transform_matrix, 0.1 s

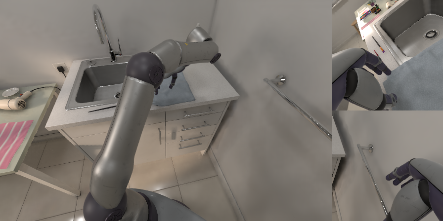R 395 -242 1225, 0 0 -100, 98 -20 0, 106, tips 16 -12 136, 28 115 137, 6 116 138, -18 116 134. L 532 274 1003, 6 -1 -100, 60 -80 4, 52, tips 17 -39 137, 27 -99 139, 6 -116 138, -18 -116 134. Head 27 49. Camera 40 35 1442, 59 30 -75, 45 -89 0
right matrix: 0.201 0.980 0.000 0.395 0.980 -0.201 0.000 -0.242 0.000 0.000 -1.000 1.225; gripper: 0.106; thumb: 0.016 -0.012 0.136; index: 0.028 0.115 0.137; middle: 0.006 0.116 0.138; ring: -0.018 0.116 0.134
left matrix: 0.798 0.600 0.056 0.532 0.602 -0.799 -0.007 0.274 0.041 0.039 -0.998 1.003; gripper: 0.052; thumb: 0.017 -0.039 0.137; index: 0.027 -0.099 0.139; middle: 0.006 -0.116 0.138; ring: -0.018 -0.116 0.134
head: 0.469 0.848

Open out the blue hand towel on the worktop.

left gripper: 0.048; thumb: 0.017 -0.041 0.137; index: 0.026 -0.093 0.138; middle: 0.005 -0.116 0.138; ring: -0.017 -0.116 0.134
head: 0.467 0.849
